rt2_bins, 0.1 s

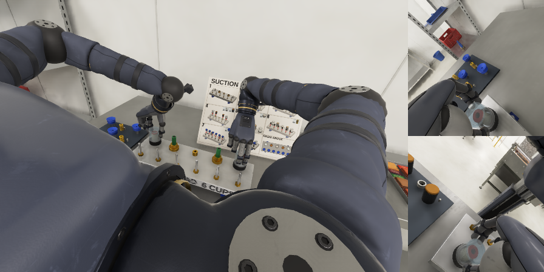R 518 -197 107, 0 1 -100, -100 -8 0, 42, tips 15 18 124, 23 75 125, 6 75 125, -10 40 66, -22 39 60. L 527 132 107, 1 0 -100, -32 -95 0, 41, tips 16 -18 124, 24 -74 126, 6 -74 126, -10 -40 66, -21 -39 60. Base. Camera 20 -189 489, 81 21 -55, 30 -95 8

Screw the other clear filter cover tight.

0 128 128 128 128 128 128 155 128 125 128 128 127 128 128 127 128 128 128 128 128 128 128 128 128 128 128 129 129 193 128 127 128 128 130 128 128 125 128 128 128 128 128 128 128 128 128 128
